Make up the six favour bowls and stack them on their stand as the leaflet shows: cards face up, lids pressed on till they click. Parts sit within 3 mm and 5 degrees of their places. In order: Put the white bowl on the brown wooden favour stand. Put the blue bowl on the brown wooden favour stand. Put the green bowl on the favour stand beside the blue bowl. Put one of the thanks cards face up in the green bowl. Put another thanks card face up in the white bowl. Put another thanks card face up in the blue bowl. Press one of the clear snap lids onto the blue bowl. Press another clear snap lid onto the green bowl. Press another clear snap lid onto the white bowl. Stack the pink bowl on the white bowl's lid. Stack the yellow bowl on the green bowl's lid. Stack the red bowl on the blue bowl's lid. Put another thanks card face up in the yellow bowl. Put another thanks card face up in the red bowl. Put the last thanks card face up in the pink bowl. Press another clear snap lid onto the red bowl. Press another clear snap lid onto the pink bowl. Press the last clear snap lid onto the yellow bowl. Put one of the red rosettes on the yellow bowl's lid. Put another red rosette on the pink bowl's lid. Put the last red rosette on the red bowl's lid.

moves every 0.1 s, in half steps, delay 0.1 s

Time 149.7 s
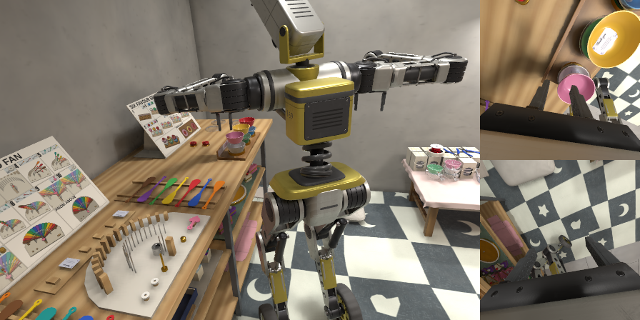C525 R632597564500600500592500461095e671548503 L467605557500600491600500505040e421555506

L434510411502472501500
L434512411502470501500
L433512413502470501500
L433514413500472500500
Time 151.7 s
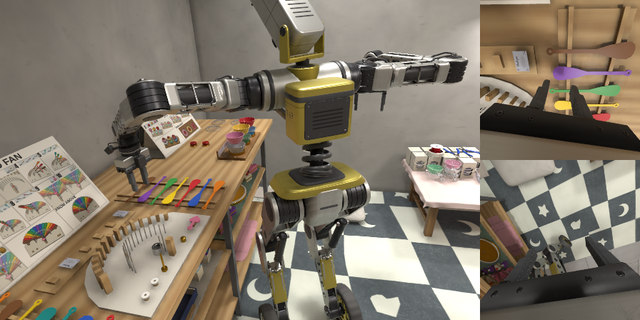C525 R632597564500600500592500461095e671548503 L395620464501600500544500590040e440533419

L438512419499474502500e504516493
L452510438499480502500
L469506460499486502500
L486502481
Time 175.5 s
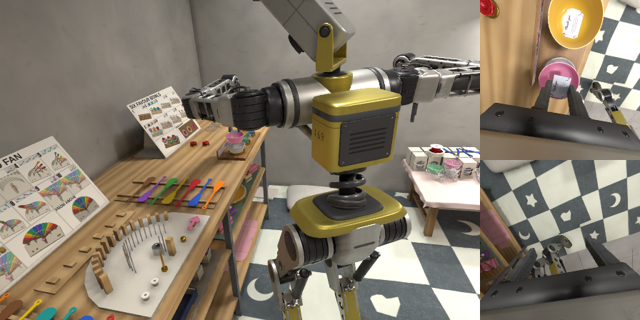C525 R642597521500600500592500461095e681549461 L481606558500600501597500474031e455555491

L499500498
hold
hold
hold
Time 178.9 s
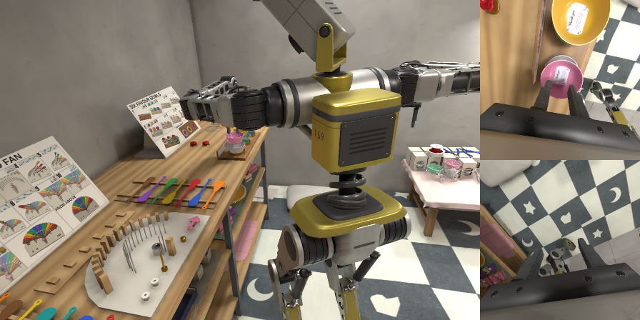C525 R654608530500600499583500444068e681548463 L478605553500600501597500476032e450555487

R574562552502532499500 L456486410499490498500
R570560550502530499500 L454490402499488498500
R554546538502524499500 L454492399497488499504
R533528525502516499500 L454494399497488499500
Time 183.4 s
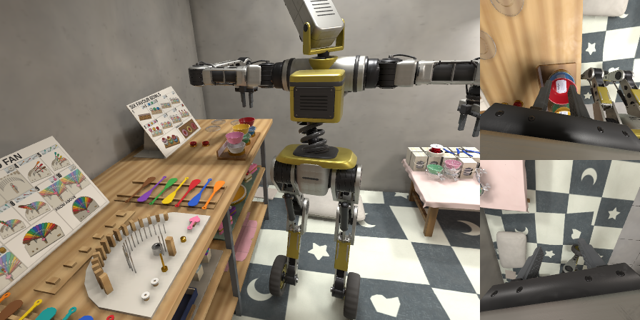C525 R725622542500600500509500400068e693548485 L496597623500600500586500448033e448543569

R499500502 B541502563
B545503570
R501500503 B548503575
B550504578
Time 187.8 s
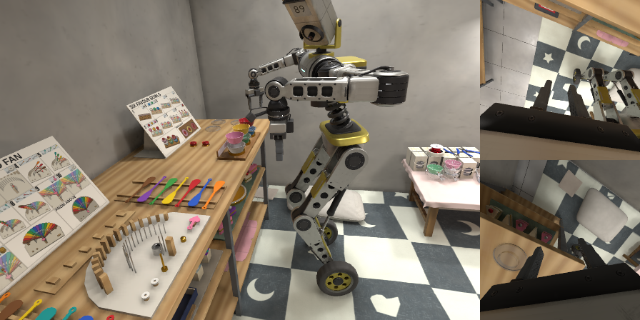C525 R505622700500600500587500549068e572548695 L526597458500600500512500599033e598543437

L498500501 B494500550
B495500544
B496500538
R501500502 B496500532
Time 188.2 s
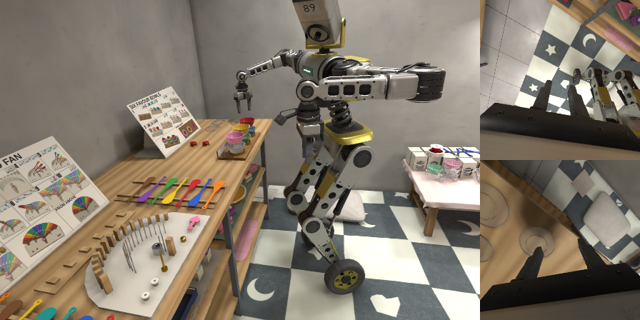C525 R489622687500600500579500561068e557548691 L544597451500600500498500600033e617543439

B497500526
B498500519
B499500511
R501502502 L498500501 B499500504
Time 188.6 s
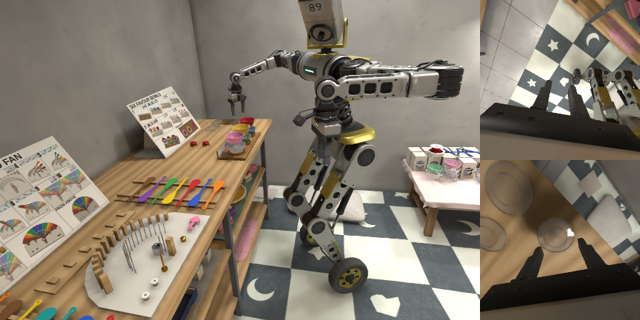C525 R482622680500600500575500566068e551548689 L553597448500600500491500600033e625543441

hold
hold
hold
hold
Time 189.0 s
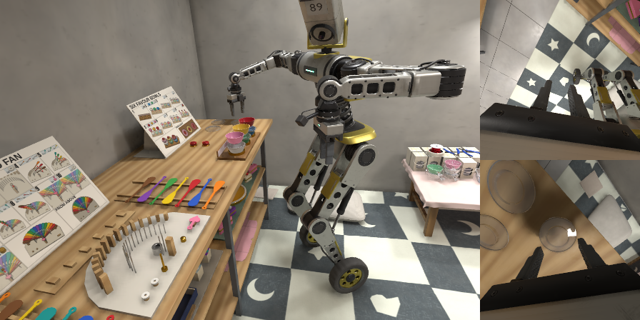C525 R482622680500600500575500566068e551548689 L554597448500600500490500600033e625543441

E494500
E475500
E447500
E415500
E386500
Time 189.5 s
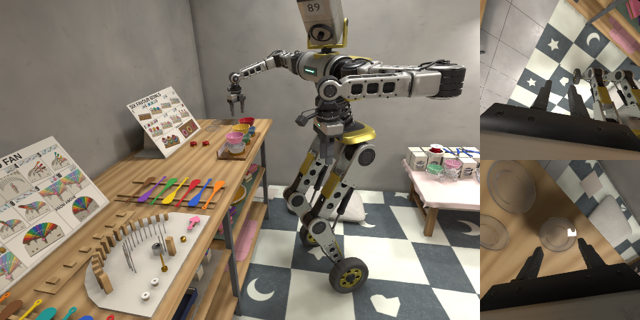C525 R482622680500600500575500566068e551548689 L554597448500600500490500600033e625543441

E362500
E346500
E338500
E339500
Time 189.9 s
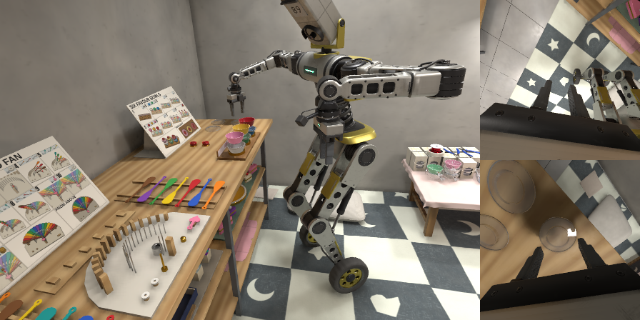C525 R482622680500600500575500566068e551548689 L554597448500600500490500600033e625543441

E349500
E368500
E394500
E427500
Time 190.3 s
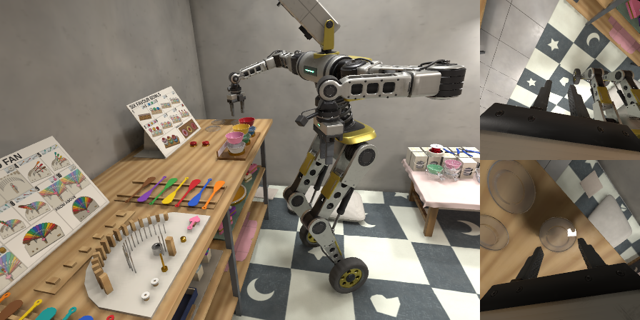C525 R482622680500600500575500566068e551548689 L554597448500600500490500600033e625543441

hold
hold
hold
hold
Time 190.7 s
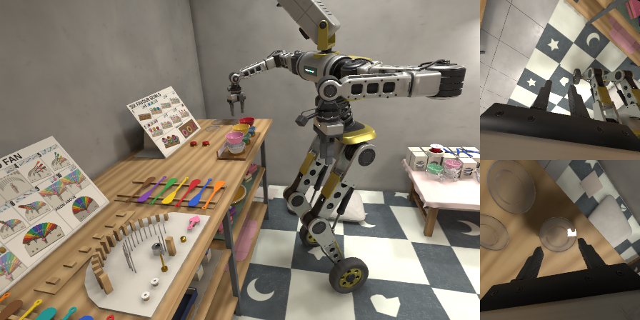C525 R482622680500600500575500566068e551548689 L554597448500600500490500600033e625543441

hold
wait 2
R493500499
R487500497500498500500
hold
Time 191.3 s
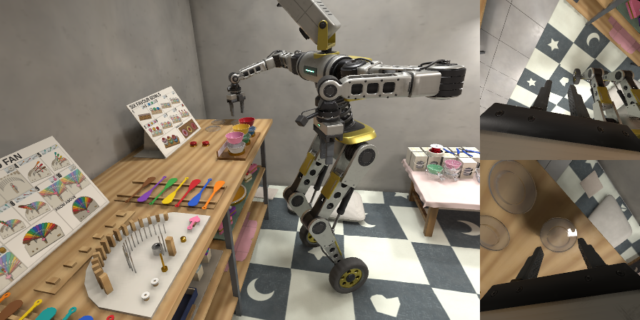C525 R481622680500600500574500567068e550548689 L554597448500600500490500600033e625543441

hold
hold
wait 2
R501510502
R502522504
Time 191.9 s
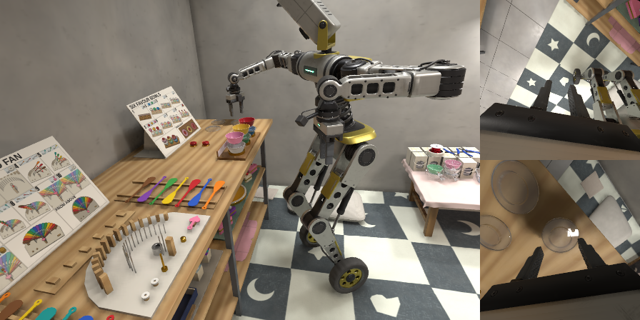C525 R481623680500600500574500567068e550548689 L554597448500600500490500600033e625543441

R502538504
R501548502
R500542500
R499526498
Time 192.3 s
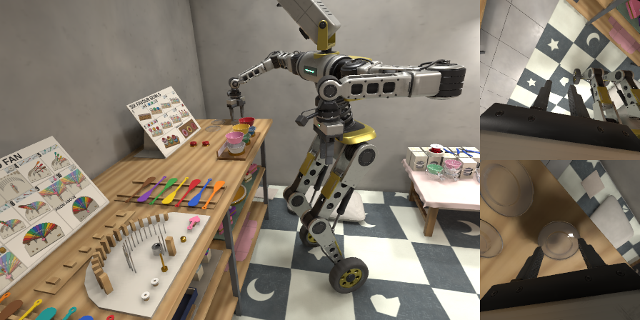C525 R481631681500600500574500567068e547549688 L554597448500600500490500600033e625543441

R500512500
R500504500
hold
R500500500500500500493
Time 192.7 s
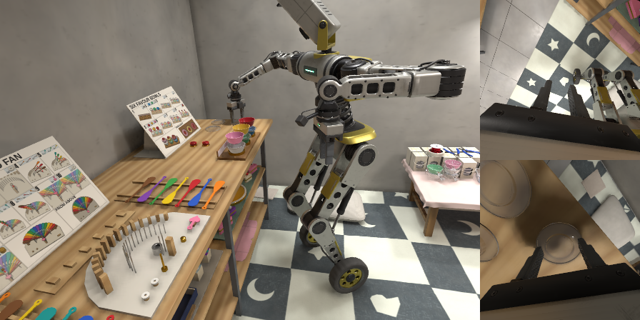C525 R481633680500600500574500567068e546549688 L554597448500600500490500600033e625543441

hold
hold
hold
R500500500500500500485
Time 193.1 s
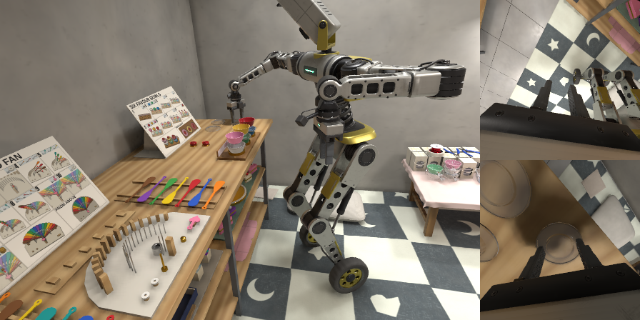C525 R481633681500600500574500567061e546549688 L554597448500600500490500600033e625543441

hold
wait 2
R500498500
R500486500500500500490
R500470500
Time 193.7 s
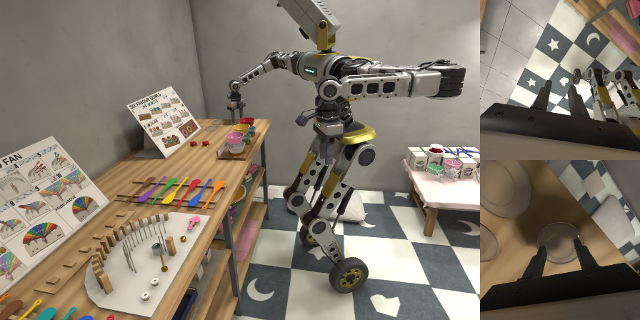C525 R481632681500600500574500567053e547549688 L554597448500600500490500600033e625543441

R500464500
R500466500
R500480500
hold
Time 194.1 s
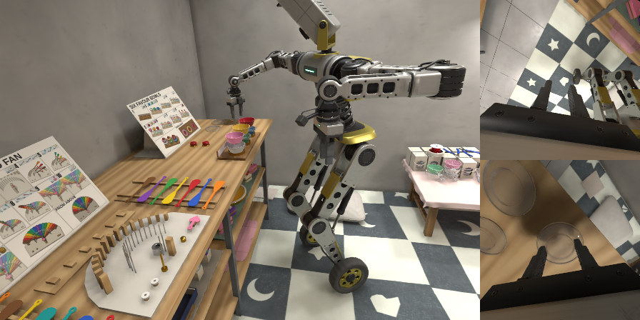C525 R481626681500600500574500567053e549548689 L554597448500600500490500600033e625543441

hold
R502494486
R506484468
R514472443
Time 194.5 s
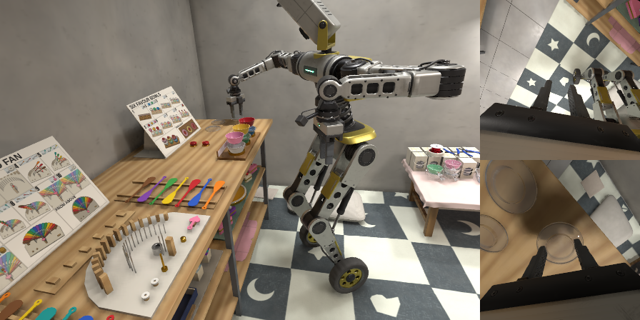C525 R481624677500600500574500567053e549548689 L554597448500600500490500600033e625543441

R519462423
R520456409
R520456404
R520456404497500499500
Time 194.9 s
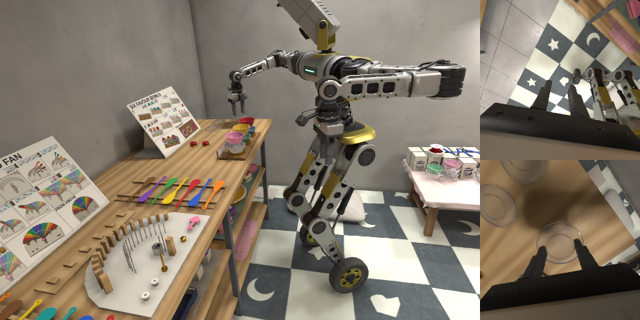C525 R485615659500600501574500567053e550547689 L554597448500600500490500600033e625543441

R520456404
R520454404
R519456402
R520468400
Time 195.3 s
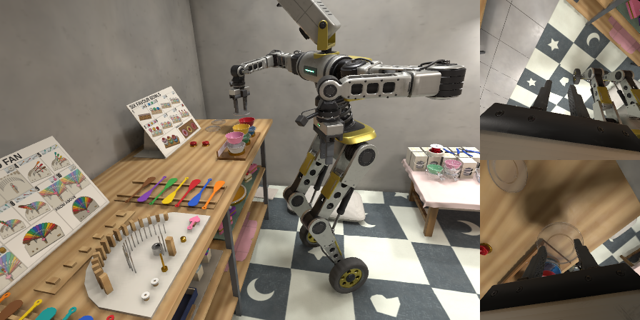C525 R489606639500600500574500567053e543548687 L554597448500600500490500600033e625543441

R524484398
R522494399e431494466 Le501500502
R520498404
R516500426
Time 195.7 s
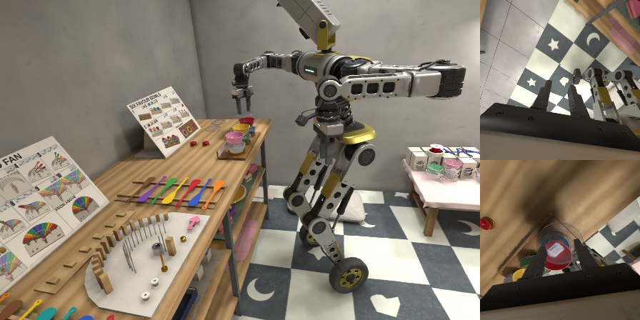C525 R494603617500600500574500567053e529547681 L554597448500600500490500600033e625543441

R511502452
R504500478
hold
hold
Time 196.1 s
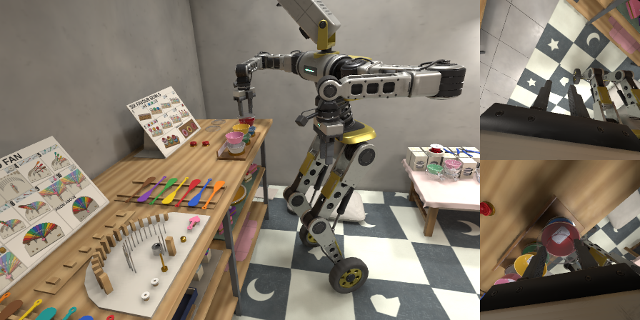C525 R495603611500600500574500567053e524547677 L554597448500600500490500600033e625543441

hold
hold
R501512502
R501522502
R501526502
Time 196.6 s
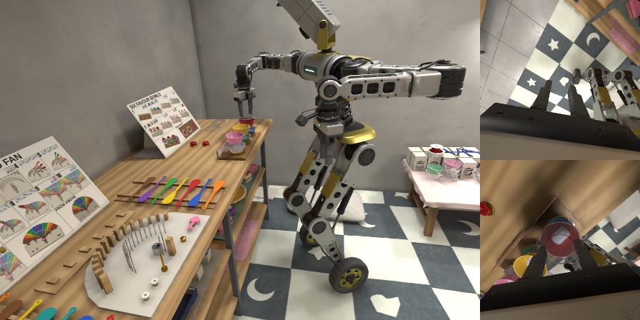C525 R495606611500600500574500567053e524548678 L554597448500600500490500600033e625543441

R501526502
R500522500
R500516500
R500516500
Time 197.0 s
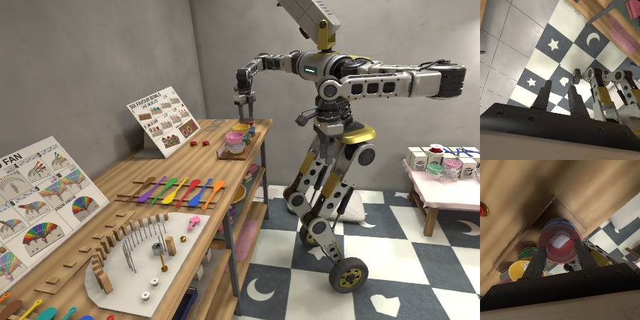C525 R495609611500600500574500567053e524549678 L554597448500600500490500600033e625543441

R500522500
hold
hold
R501512502
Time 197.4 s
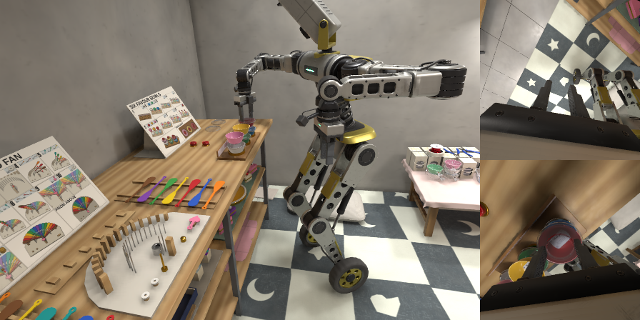C525 R495609611500600500574500567053e524549677 L554597448500600500490500600033e625543441

R501504502
R501496502
R501490502
hold
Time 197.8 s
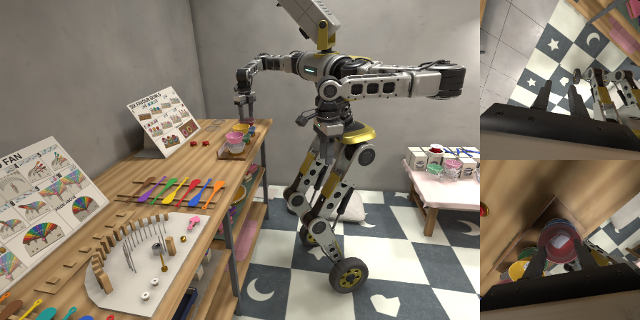C525 R495609611500600500574500567053e524549678 L554597448500600500490500600033e625543441

hold
hold
R499502498
R498504496502500499500
R499504498
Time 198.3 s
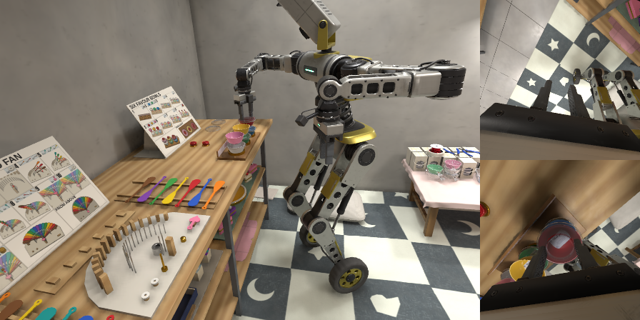C525 R495608611500600500574500567053e523549677 L554597448500600500490500600033e625543441

R500502500500500500514
R500502500500500500509
hold
hold
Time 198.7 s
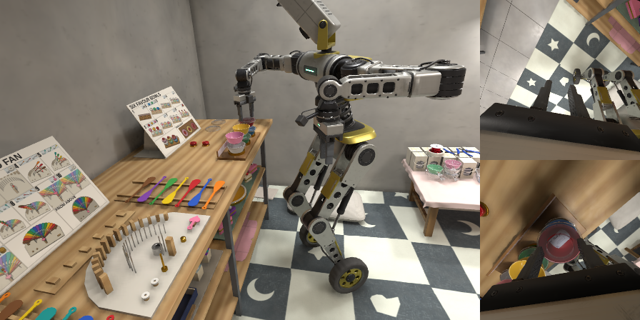C525 R495609611501600500574499567062e523549677 L554597448500600500490500600033e625543441

hold
hold
R498482501
R493466508
R472468528
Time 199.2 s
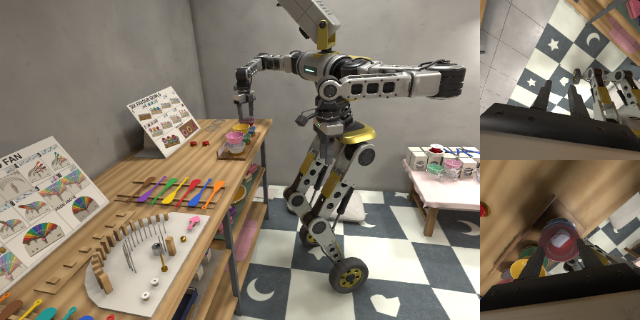C525 R495605612500600500574499567062e524548677 L554597448500600500490500600033e625543441

R450482548500500500506
R432500564
R422518572
R419530575
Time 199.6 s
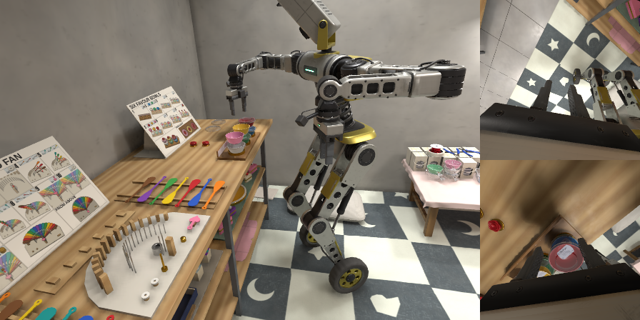C525 R482605624501600500574499567068e527548680 L554597448500600500490500600033e625543441

R418536576
R419538575e491502496
R419536575e480500488
R419534575499500503500
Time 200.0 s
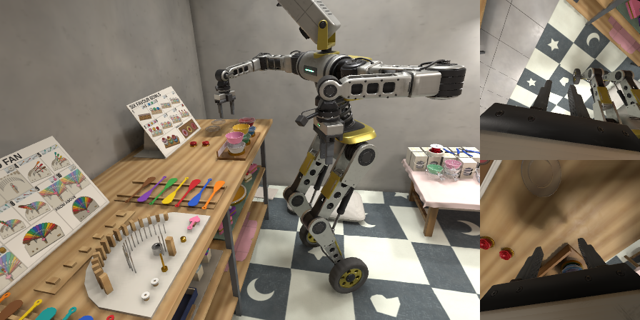C525 R465612641501600500574499567068e525549678 L554597448500600500490500600033e625543441

R419536575
R420538572
R424534566
R442526553
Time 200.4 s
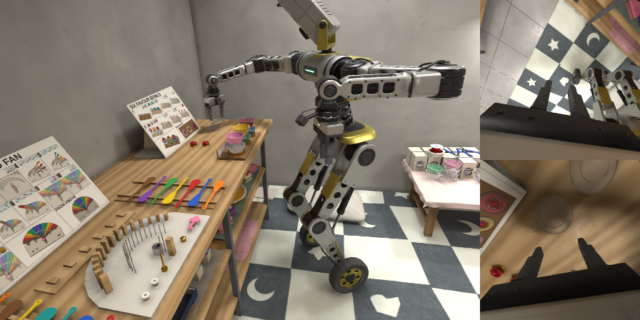C525 R448620656501600499574500567068e517552672 L554597448500600500490500600033e625543441

R459518534
R480510517
hold
hold
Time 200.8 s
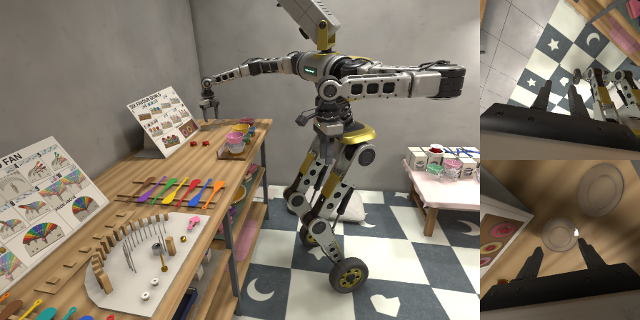C525 R443622661500600499574500567068e514553669 L554597448500600500490500600033e625543441

hold
hold
R498510501
R498524501
R498540501
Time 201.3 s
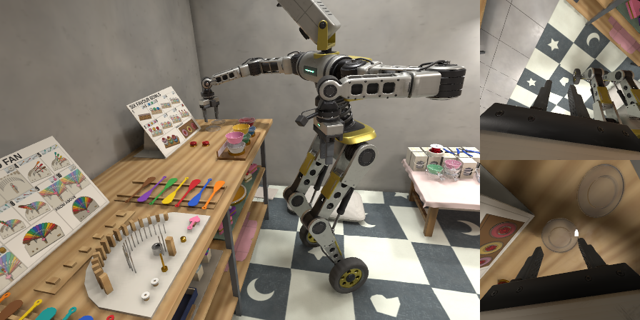C525 R443623661500600500574500567068e513554668 L554597448500600500490500600033e625543441

R500548500
R500542500
R500528500
R500512500
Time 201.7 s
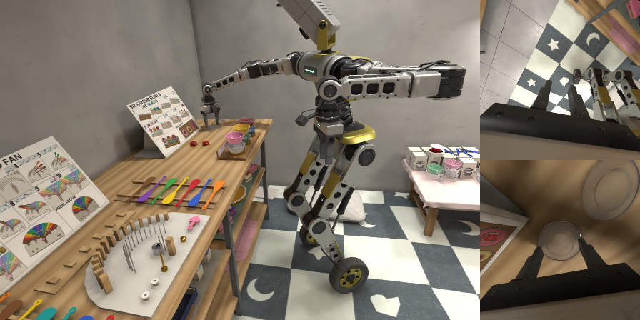C525 R443632662500600500574500567068e512557666 L554597448500600500490500600033e625543441

hold
hold
R500500500502500499493
hold
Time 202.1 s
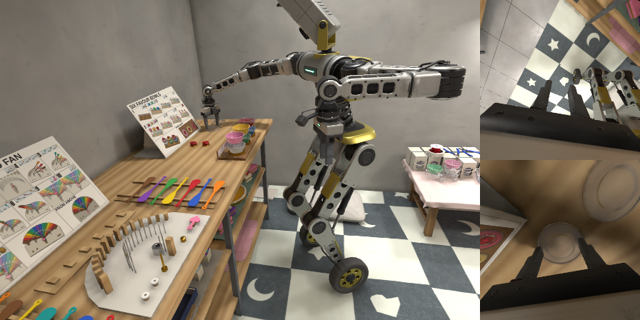C525 R443633661500600500574500567066e512557666 L554597448500600500490500600033e625543441

R500502500500500500500
hold
R500500500500500500484
hold
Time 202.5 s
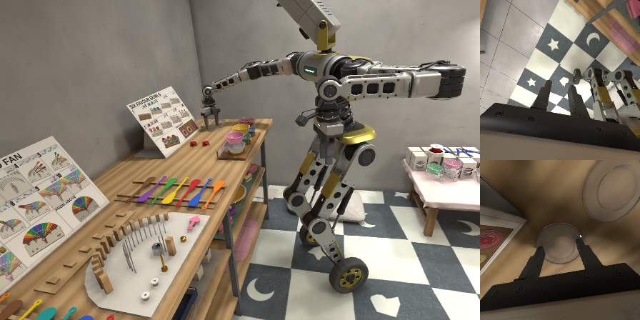C525 R443633661500600500574500567054e512558666 L554597448500600500490500600033e625543441

hold
hold
R500492500
R500478500
R500468500
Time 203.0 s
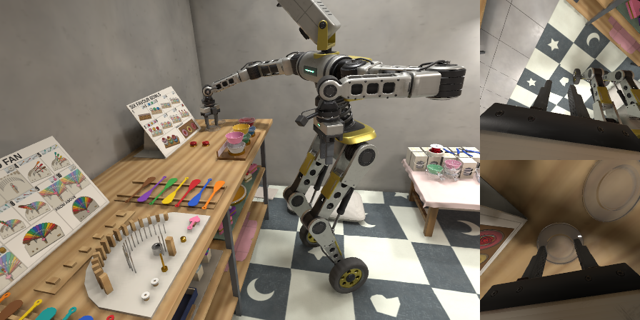C525 R443632661500600500574500567053e512557667 L554597448500600500490500600033e625543441

R500464500
R501472502
R500486500
hold
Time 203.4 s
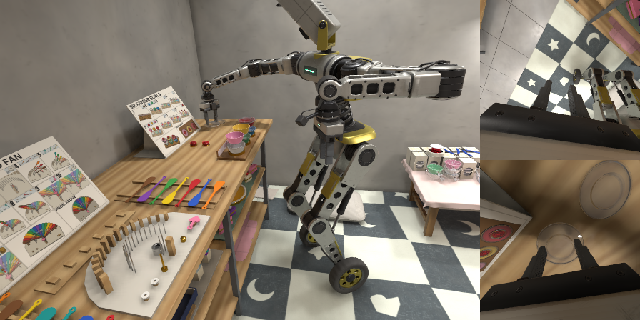C525 R443626661500600500574500567053e513555668 L554597448500600500490500600033e625543441

hold
R504494487
R512488467
R523480441
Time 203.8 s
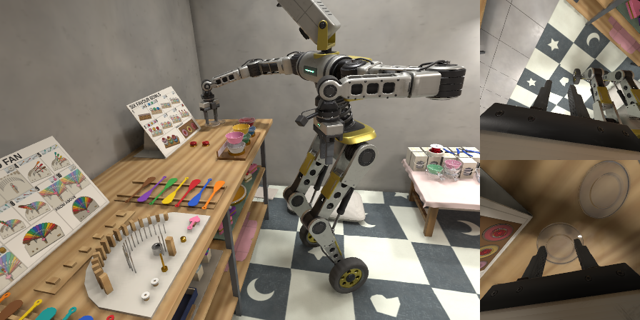C525 R444625659500600500574500567053e514554669 L554597448500600500490500600033e625543441

R530472419
R535466406e503480505
R537466402
R539466401
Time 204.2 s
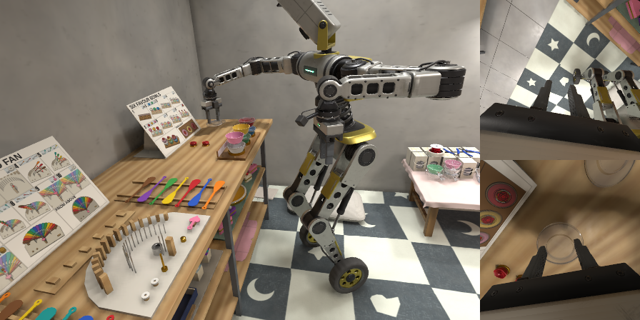C525 R450619642500600501574500567053e515551670 L554597448500600500490500600033e625543441

R537466402
R537466402
R539466401
R539466401
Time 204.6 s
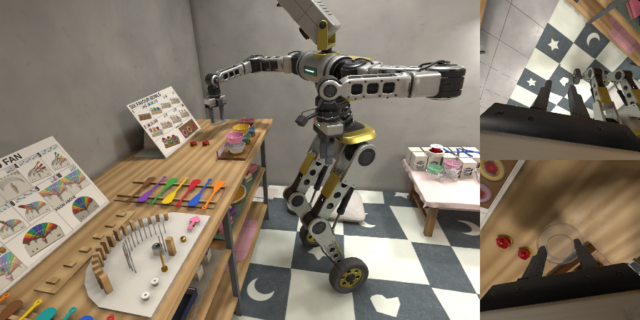C525 R458612621500600501574500567053e512549667 L554597448500600500490500600033e625543441

R536466400
R536470400e467486458
R538476399e465484450 Le498494501
R540486398e464490444
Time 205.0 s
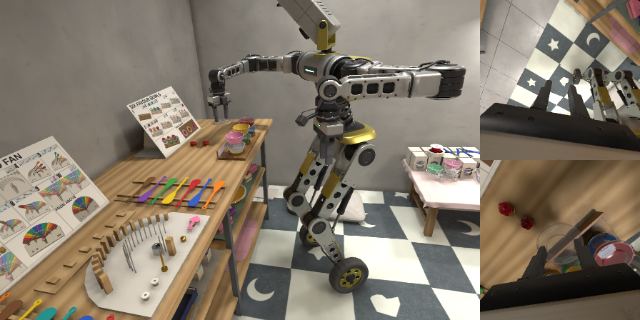C525 R465605600500600500574500567053e505546658 L554597448500600500490500600033e625542441

R541494396e464500438
R538496395e466498430 Le500500500
R539500397e468498424
R538502399e472502424
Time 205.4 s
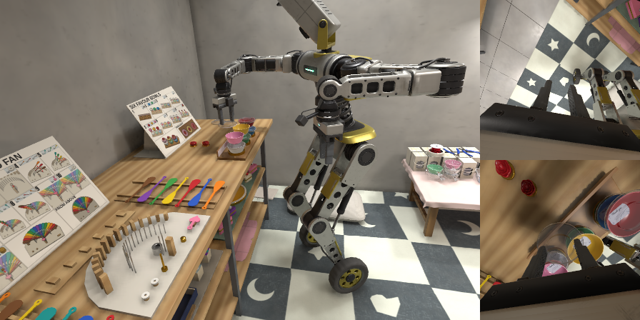C525 R474603578500600501574499567053e497546643 L554597448500600500490500600033e625543441

R536500405e479500423 Le500500500
R528500427e486498442
R518500452498500501500
R509498478
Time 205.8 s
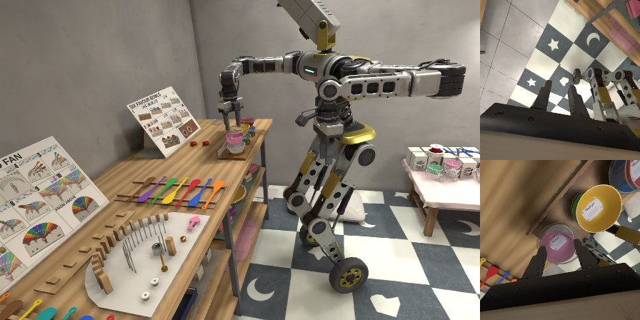C525 R480603560500600501574499567053e493546630 L554597448500600500490500600033e625543441

hold
hold
hold
hold
R497512499
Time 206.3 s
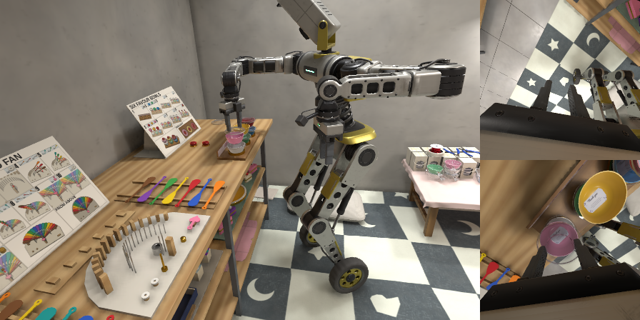C525 R481603558500600500574500567053e493546629 L554597448500600500490500600033e625542441

R496524500
R496528500
R499526498
R500522500
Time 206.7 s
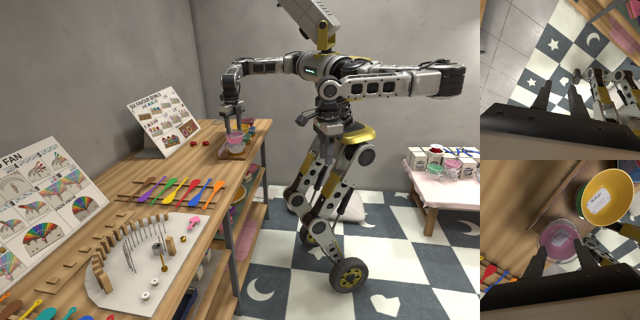C525 R480608558500600500574500567053e493548629 L554597448500600500490500600033e625542441

R500516500
R500518500
R500522500
R501522502
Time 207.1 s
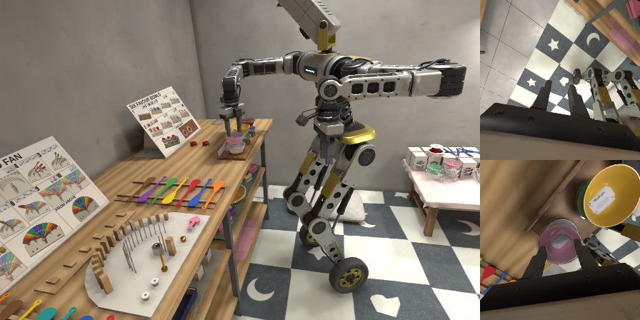C525 R480609558499600500574501567053e493549629 L554597448500600500490500600033e625542441

R501520502
R501512502
R501504502
R501496502
R500492500
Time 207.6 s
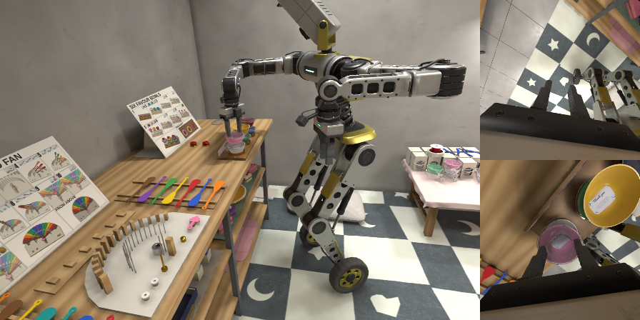C525 R480609558500600500574500567053e493549629 L554597448500600500490500600033e625543441

R500492500
R500494500
hold
hold
